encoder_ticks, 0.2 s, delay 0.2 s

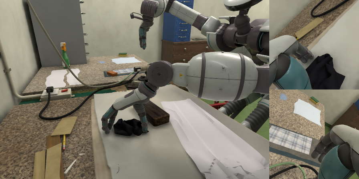R joints 167 46 -121 111 -78 115 -23, 646 -306 233, -1 1 -100, -23 -97 -1, 52, tips 22 21 153, 30 94 154, 6 94 154. L joints 117 50 -84 84 72 -53 18, 922 283 18, 3 2 -100, -94 34 -2, 119, tips 22 10 152, 30 -128 154, 6 -130 154. Torso joints 286. Camera 1053 833 402, -27 -89 -37, -96 29 -2
3944,2570,667,3314,1163,3358,1783,52,22,21,153,30,94,154,6,94,154,3383,2618,1097,3008,2869,1444,2252,119,22,10,152,30,-128,154,6,-130,154,286

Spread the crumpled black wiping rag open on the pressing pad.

3945,2571,668,3315,1163,3358,1783,53,22,21,153,29,95,155,6,95,154,3416,2630,1115,3027,2872,1394,2280,119,22,13,152,30,-129,154,6,-131,155,286
